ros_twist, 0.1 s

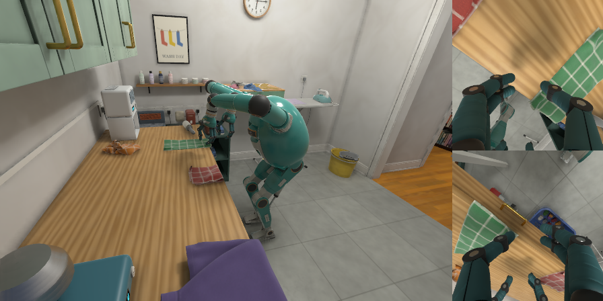R 374 59 953, 28 3 -96, -66 73 -17, 40, tips 0 -29 146, 12 28 147, -12 28 147. L 505 144 966, 23 -5 -97, 61 -77 18, 41, tips 0 30 146, 12 -28 146, -12 -28 146. Base. Camera 673 1208 1433, -24 -86 -44, -97 25 3

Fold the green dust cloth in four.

right_twist: {linear: {x: 0.046, y: -0.068, z: 0.003}, angular: {x: -0.09, y: -0.22, z: 0.47}}
right_gripper: {position: 0.041}
right_thumb: {thumb_x: 0.000, thumb_y: 0.000, thumb_z: 0.000}
right_index: {index_x: 0.000, index_y: 0.000, index_z: 0.000}
right_middle: {middle_x: 0.000, middle_y: 0.000, middle_z: 0.000}
left_twist: {linear: {x: -0.039, y: -0.063, z: 0.001}, angular: {x: -0.21, y: -0.14, z: 0.39}}
left_gripper: {position: 0.041}
left_thumb: {thumb_x: 0.000, thumb_y: 0.000, thumb_z: 0.000}
left_index: {index_x: 0.000, index_y: 0.000, index_z: 0.000}
left_middle: {middle_x: 0.000, middle_y: 0.000, middle_z: 0.000}
cmd_vel: {linear: {x: 0.000, y: 0.000}, angular: {z: 0.00}}
